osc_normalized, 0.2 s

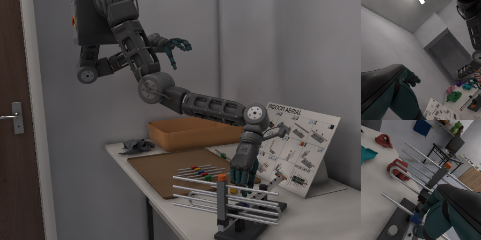R 322 -653 116, 0 0 -100, -76 -65 0, 8, tips 15 30 124, 15 63 126, 6 44 69, -10 40 65. L 359 121 459, 25 -66 -71, -24 67 -70, 96, tips 15 12 123, 21 -106 124, 4 -106 125, -13 -107 122. Base. Camera -186 -1776 579, 27 94 -20, 96 -28 -4

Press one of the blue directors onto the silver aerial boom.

[0.005, 0.001, -0.033, 0.000, 0.000, 0.000, 0.83, 0.000, 0.000, 0.000, 0.000, 0.000, 0.000, 0.000, 0.000, 0.008, 0.000, 0.000, 0.007, 0.000, 0.000, 0.000, 0.000, 0.000, 0.000, -1.00, 0.000, 0.000, 0.000, 0.000, 0.000, 0.000, 0.000, 0.000, 0.000, 0.000, 0.000, 0.000, 0.000, 0.000, 0.000]
